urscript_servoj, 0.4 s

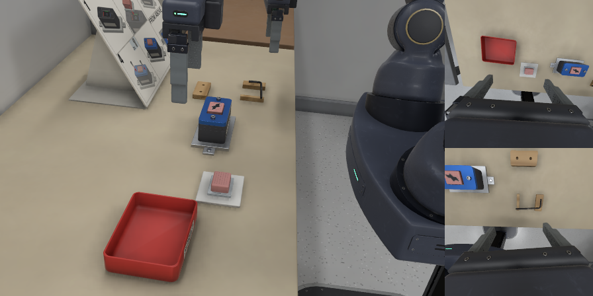R joints 7 7 4 117 -23 59 4, 358 -268 162, -2 2 -100, 10 -99 -2, 102. L joints -14 24 0 85 -20 77 20, 481 170 247, 0 0 -100, 0 -100 0, 110. Torso joints 537. Base. Camera 376 771 521, 6 -84 -54, -99 -12 6
servoj([0.1185, 0.1234, 0.0748, 2.0357, -0.4048, 1.0253, 0.0785]) # right
rq_move(19) # right
servoj([-0.2493, 0.4201, 0.0074, 1.4811, -0.3504, 1.3470, 0.3532]) # left
rq_move(0) # left
set_torso([0.537])
set_base([0.000, 0.000, 0.0000])

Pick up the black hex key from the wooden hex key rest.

servoj([0.1687, 0.1997, 0.0829, 2.0092, -0.3814, 1.0149, -0.2255]) # right
rq_move(56) # right
set_base([0.000, 0.000, 0.0002])
